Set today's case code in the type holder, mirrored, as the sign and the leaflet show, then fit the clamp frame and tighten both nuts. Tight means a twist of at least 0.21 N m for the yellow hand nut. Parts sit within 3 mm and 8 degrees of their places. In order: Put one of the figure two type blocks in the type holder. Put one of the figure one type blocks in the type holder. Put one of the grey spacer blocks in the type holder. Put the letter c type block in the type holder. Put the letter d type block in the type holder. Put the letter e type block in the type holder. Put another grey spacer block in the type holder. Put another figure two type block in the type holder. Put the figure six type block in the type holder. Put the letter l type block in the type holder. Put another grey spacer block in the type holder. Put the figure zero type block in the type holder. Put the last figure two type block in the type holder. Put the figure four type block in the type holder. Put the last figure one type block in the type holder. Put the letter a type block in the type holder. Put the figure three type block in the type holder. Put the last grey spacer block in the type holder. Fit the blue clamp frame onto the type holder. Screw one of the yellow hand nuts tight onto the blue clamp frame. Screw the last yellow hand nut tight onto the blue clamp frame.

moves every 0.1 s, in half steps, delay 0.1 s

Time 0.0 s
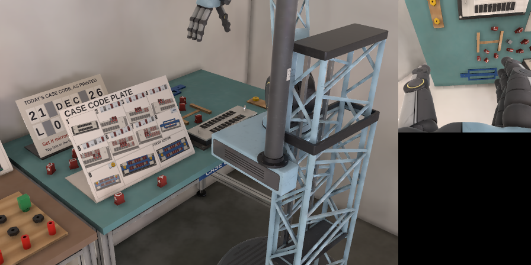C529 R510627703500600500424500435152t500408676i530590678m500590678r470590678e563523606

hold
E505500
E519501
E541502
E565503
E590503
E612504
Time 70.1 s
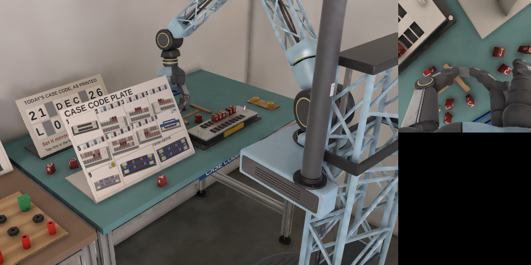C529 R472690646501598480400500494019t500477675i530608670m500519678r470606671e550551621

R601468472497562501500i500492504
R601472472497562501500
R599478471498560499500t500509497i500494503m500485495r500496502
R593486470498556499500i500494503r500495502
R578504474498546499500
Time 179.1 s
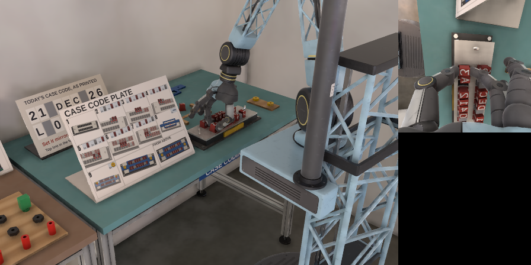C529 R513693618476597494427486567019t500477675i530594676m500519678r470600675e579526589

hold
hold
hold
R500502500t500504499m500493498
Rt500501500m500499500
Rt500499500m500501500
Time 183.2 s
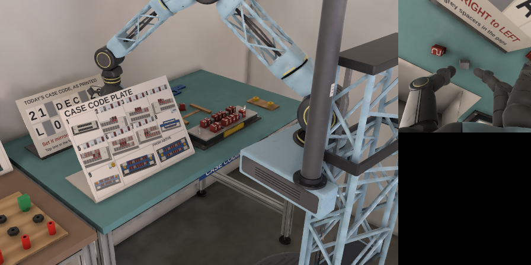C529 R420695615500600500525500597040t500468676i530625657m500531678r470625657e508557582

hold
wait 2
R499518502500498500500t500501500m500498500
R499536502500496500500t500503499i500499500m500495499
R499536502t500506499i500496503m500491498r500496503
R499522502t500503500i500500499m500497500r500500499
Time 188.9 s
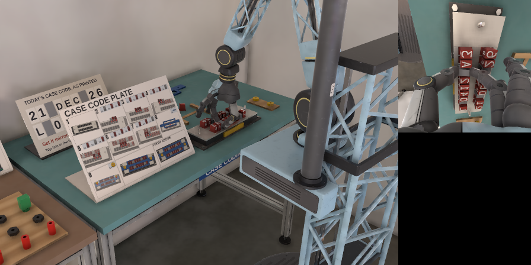C529 R519694626491599508427488567018t500477675i530594677m500518677r470595676e570525583

R503502499
hold
hold
R500500500
hold
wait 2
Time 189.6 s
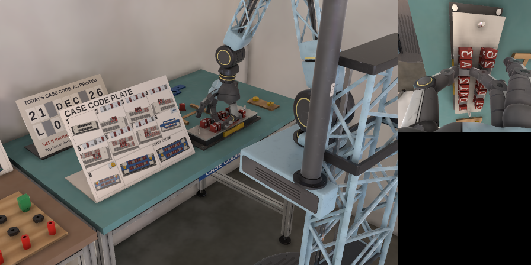C529 R519694626491599508427488567018t500477675i530594677m500518677r470595676e570525583

Rt500508498m500488496
R503502499t500501500m500498500
R506502499t500499500m500501500
hold
Rt500498500m500499499
Rm500499499
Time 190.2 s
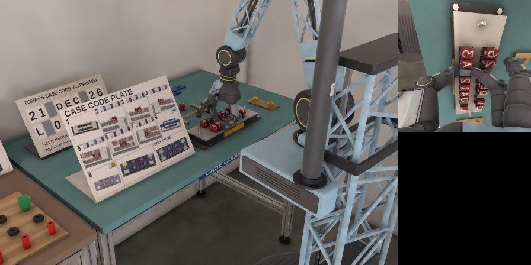C529 R520694625491599508427488567022t500476675i530594677m500522678r470595676e570525583

Rt500497500m500501499
Rt500499500
hold
hold
R500494500
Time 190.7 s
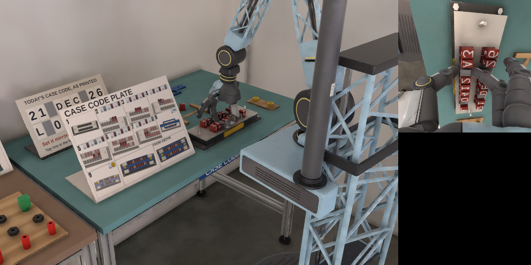C529 R520694625491599508427488567026t500474675i530594677m500523677r470595676e570525583

R500478500m500499500
R500462500i500506497m500501500r500505498
R500454500t500499500i500516491m500502500r500515492
R499458502t500498501i500517491m500502501r500517491
R498470499499498502500i500516490m500502501r500516490
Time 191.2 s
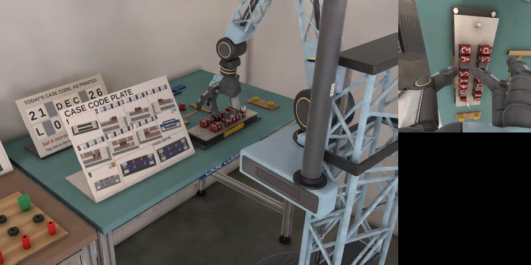C529 R520686625491599508427488567027t500474675i530603672m500524677r470603672e575523576

R500482500i500515489r500515490
R502494501500500500500t500499500i500512490r500513490
Rt500499500i500510492
R498500499r500504496
Rr500505496
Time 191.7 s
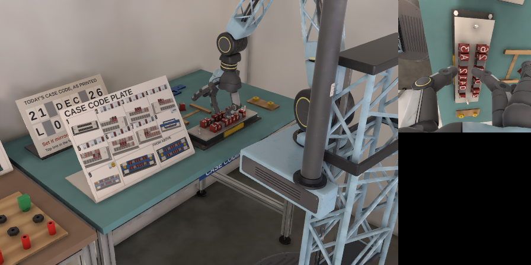C529 R520683625491599508427487567030t500472676i530623658m500526678r470621661e577521572

Rt500498501m500502501r500505496
Rt500485505m500515504
Rt500462507m500537506
Rt500447502m500552501
Rt500447496m500550496
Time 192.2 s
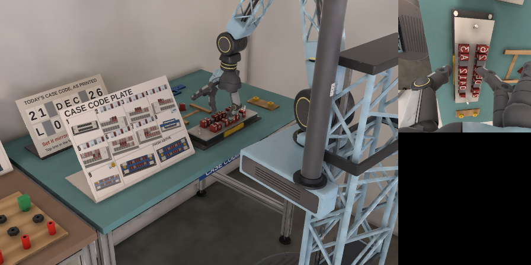C529 R520683625491599508427487567056t500460680i530625657m500539682r470624658e577521572

Rt500465494m500533494
Rt500482495
Rt500492496
Rt500496498
R496500507500506500500t500500499m500498500
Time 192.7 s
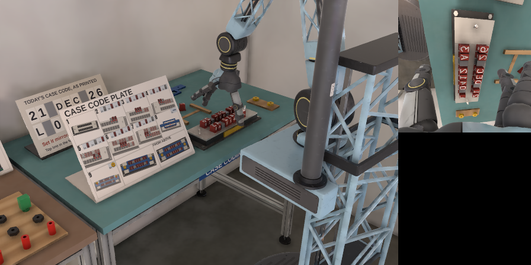C529 R520683625491599508427487567152t500410677i530625657m500590679r470623658e577521572

R483504522498522499500t500505499m500494499
R468508542498538499500t500509500m500491500
R454512556498552499500t500510499m500490499
R447512563498562499500t500510500m500490500
R442512572498570499500t500509500m500490500
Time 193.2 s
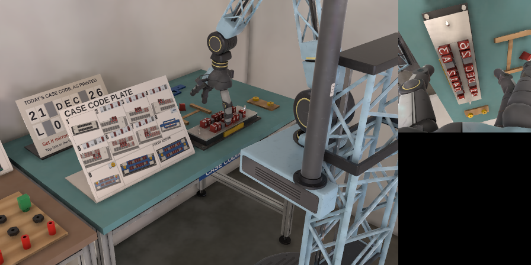C529 R512685635494599509452489587137t500418676i530625657m500579678r470623658e571524580

R436512580498576499500t500507500m500490500
R433514585498582499500t500506500m500489500
R431518589500586500500t500506499m500489500
R429518592500588500500t500507499m500489500
R426516593499588502500t500508499m500488500e418560549
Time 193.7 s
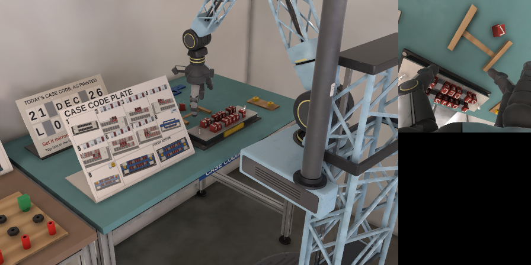C529 R495689658502600507527492596112t500428676i530625657m500563678r470623658e550535593

R425516594499588502500t500508500m500488500e422564547
R428516594501590503500t500508500m500488500e424568544
R430518590501590503500t500509500m500489495
R433518590501588503500t500509500m500488490
R431516591502588504500t500510500m500489485
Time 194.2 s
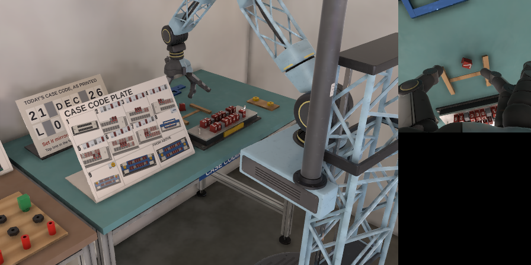C529 R477693681505600502587494549086t500438676i530625657m500547677r470623658e529553606

R430514590501590506500t500510500m500490486
R431516589501588506500t500509499m500490491
R434518588502582504500t500510494m500496496
R438516581502576504500t500511489m500497499
R449512567502564504500t500511485m500497500
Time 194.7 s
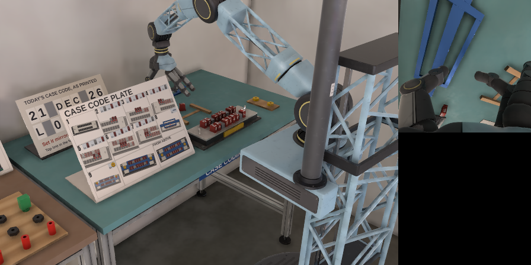C529 R456697707503600498592496462055t500453673i530625657m500531660r470623658e511579617

R464510553504550505500t500511486
R478508534503532502500t500510491m500498500
R488504518502516501500t500502502i500499501m500497499r500501499
Rt500494505i500500499m500500499
Rt500497500i500500499m500501500
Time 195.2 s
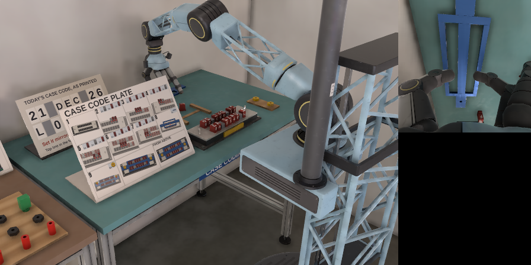C529 R448700717501600498574498433038t500466659i530624657m500528660r470623659e506596625

R500498500502500501500t500502497i500501499m500501501r500502498
hold
hold
R498512499502500501500t500503499m500499500
R496526500503500502500i500499501m500498499
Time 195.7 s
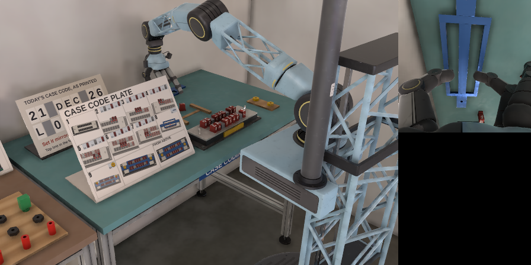C529 R448700717501600499574499433039t500466658i530625656m500529661r470622659e506596625

R496534500503500502500t500504499i500494505m500495498r500499500
R499532502t500502500i500500501m500500499r500504497
R502524501m500501500
R502516501r500503497
R501506498r500504497
